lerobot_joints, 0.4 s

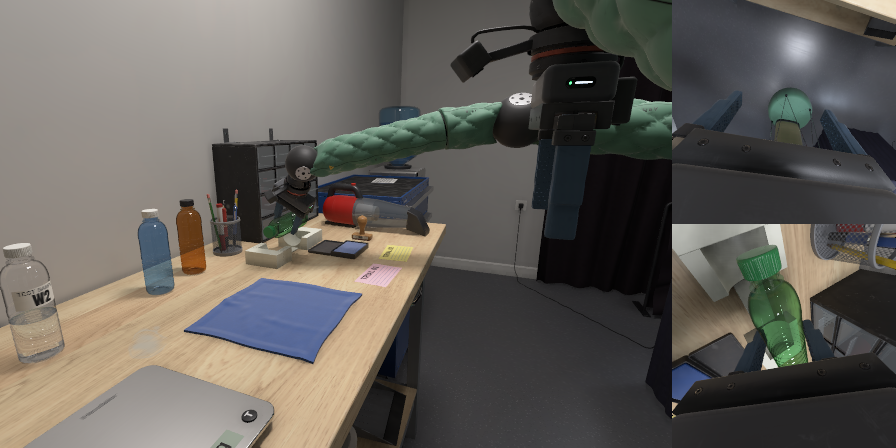R joints 99 13 -125 39 -88 60 -54, 1180 -248 82, 45 -29 -84, 88 0 47, 51. L joints 81 50 -56 124 100 -115 75, 604 215 262, 0 0 -100, 0 -100 0, 110. Torso joints 643. Camera 659 604 336, 38 -89 -25, -92 -39 -1
{"right_j1.pos": 99.3, "right_j2.pos": 12.6, "right_j3.pos": -124.6, "right_j4.pos": 39.3, "right_j5.pos": -88.4, "right_j6.pos": 59.7, "right_j7.pos": -54.0, "right_grip.pos": 47, "left_j1.pos": 81.1, "left_j2.pos": 49.9, "left_j3.pos": -56.0, "left_j4.pos": 124.4, "left_j5.pos": 100.5, "left_j6.pos": -115.5, "left_j7.pos": 75.0, "left_grip.pos": 100, "t1.pos": 642.9}

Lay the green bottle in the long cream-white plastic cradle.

{"right_j1.pos": 98.9, "right_j2.pos": 12.7, "right_j3.pos": -124.5, "right_j4.pos": 39.6, "right_j5.pos": -88.5, "right_j6.pos": 59.2, "right_j7.pos": -53.9, "right_grip.pos": 42, "left_j1.pos": 81.1, "left_j2.pos": 49.8, "left_j3.pos": -56.1, "left_j4.pos": 124.3, "left_j5.pos": 100.5, "left_j6.pos": -115.5, "left_j7.pos": 75.0, "left_grip.pos": 100, "t1.pos": 642.8}
